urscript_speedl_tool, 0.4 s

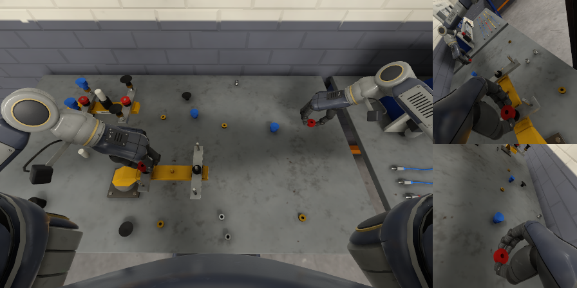R 336 531 395, 0 100 0, -94 0 34, 21, tips 15 27 124, 24 63 126, 6 62 125, -10 42 56, -22 41 51. L -192 448 192, 0 100 1, -100 0 1, 22, tips 15 -27 124, 24 -63 125, 6 -65 125, -10 -43 56, -22 -42 51. Base. Head 0 60. Camera 594, 0 87 50, 100 0 0

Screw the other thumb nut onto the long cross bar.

speedl(in_tool([0.140, 0.129, -0.060, 0.00, 0.00, -0.14]), a=5) # right
rq_move(237) # right
set_thumb([0.000, 0.000, 0.000]) # right
set_index([0.000, 0.000, 0.000]) # right
set_middle([0.000, 0.000, 0.000]) # right
set_ring([0.000, 0.000, 0.000]) # right
set_little([0.000, 0.000, 0.000]) # right
speedl(in_tool([0.001, 0.000, 0.000, 0.00, 0.00, 0.00]), a=5) # left
rq_move(235) # left
set_thumb([0.000, 0.000, 0.000]) # left
set_index([0.000, 0.000, 0.000]) # left
set_middle([0.000, 0.000, 0.000]) # left
set_ring([0.000, 0.000, 0.000]) # left
set_little([0.000, 0.000, 0.000]) # left
set_base([0.000, 0.000, 0.000])
set_head([0.00, 0.00])
